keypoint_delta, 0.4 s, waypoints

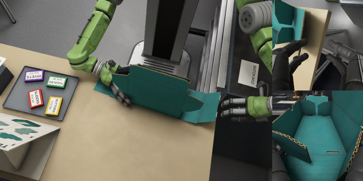R 15 816 451, 90 26 -34, -34 -5 -94, 126, tips 18 -85 139, 18 84 141, -18 81 143, -18 -82 142. L 360 781 324, -53 82 19, 83 55 -5, 42, tips 18 29 147, 18 -29 147, -18 -29 146, -18 29 146. Base. Camera 841, 2 88 47, 100 -2 0

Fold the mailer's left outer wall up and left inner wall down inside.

R500502500500497499500497499t500502501i500497502m500500500r500502501 L499523504487495491503496515t500500500i500500500m500500500r500500500 B500500500
